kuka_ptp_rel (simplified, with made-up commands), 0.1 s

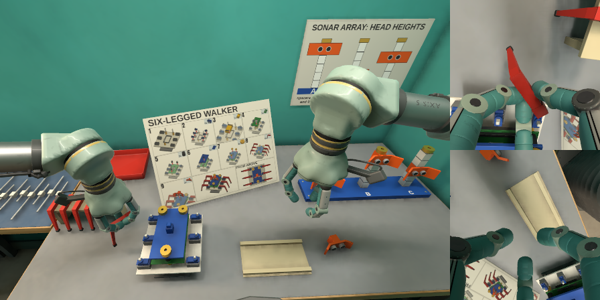R joints 99 59 -84 130 -119 120 102, 369 -263 220, 1 0 -100, -33 94 0, 31, tips 0 -23 147, 20 11 147, -20 12 147. L joints 104 33 -116 107 -113 81 77, 494 159 109, 8 1 -100, 88 47 8, 7, tips 0 17 147, 5 -6 145, -7 -6 143. Torso joints 354. Base. Head -13 38. Camera 110 -21 601, 76 -18 -62, -23 -97 0

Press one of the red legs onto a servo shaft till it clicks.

R: PTP_REL {A1 0.22, A2 0.94, A3 0.01, A4 0.39, A5 0.08, A6 0.24, A7 -0.66}
R: GRIP(30.5)
L: PTP_REL {A1 0.76, A2 -1.17, A3 -0.93, A4 1.47, A5 0.23, A6 -0.65, A7 -5.75}
L: GRIP(0.4)
